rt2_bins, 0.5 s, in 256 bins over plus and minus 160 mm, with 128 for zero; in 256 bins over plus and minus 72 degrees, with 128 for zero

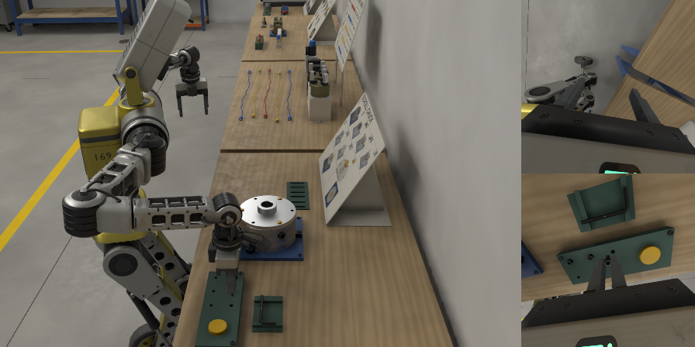R 198 -508 78, 0 0 -100, -29 -96 0, 11. L 234 358 165, 0 0 -100, 100 -7 0, 80. Base. Camera 51 -1472 912, 20 85 -48, 97 -24 -2

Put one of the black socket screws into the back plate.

0 160 202 155 128 128 128 255 128 128 128 128 128 128 69 128 128 128
